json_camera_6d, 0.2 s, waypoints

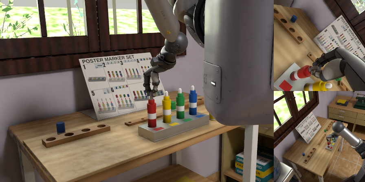R 50 7 912, -1 97 23, -59 -19 78, 5, tips 13 29 104, 19 46 105, 5 46 105, -9 36 47. Base. Camera 365, -4 -98 -21
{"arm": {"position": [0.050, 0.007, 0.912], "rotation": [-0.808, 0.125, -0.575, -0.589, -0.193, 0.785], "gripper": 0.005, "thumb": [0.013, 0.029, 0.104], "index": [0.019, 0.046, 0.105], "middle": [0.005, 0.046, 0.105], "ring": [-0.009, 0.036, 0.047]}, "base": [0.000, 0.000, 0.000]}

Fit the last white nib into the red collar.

{"arm": {"position": [0.050, 0.010, 0.913], "rotation": [-0.808, 0.125, -0.575, -0.588, -0.194, 0.785], "gripper": 0.000, "thumb": [0.013, 0.037, 0.102], "index": [0.019, 0.042, 0.104], "middle": [0.005, 0.041, 0.103], "ring": [-0.009, 0.036, 0.047]}, "base": [0.000, 0.000, 0.000]}
